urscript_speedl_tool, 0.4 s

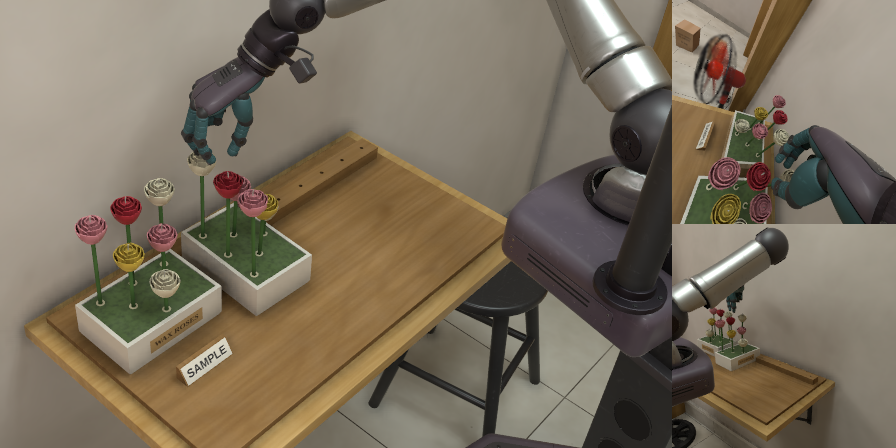R -107 804 1097, 0 100 0, -93 0 -38, 20, tips 15 30 124, 24 64 125, 6 65 125, -10 40 66, -22 39 60. Base. Camera 1848, 5 65 76, 100 -7 0

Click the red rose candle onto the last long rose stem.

speedl(in_tool([-0.034, 0.015, -0.003, 0.00, -0.01, 0.70]), a=5)
rq_move(202)
set_thumb([0.000, 0.000, 0.000])
set_index([0.000, 0.000, 0.000])
set_middle([0.000, 0.000, 0.000])
set_ring([0.000, 0.000, 0.000])
set_little([0.000, 0.000, 0.000])
set_base([0.000, 0.000, 0.000])
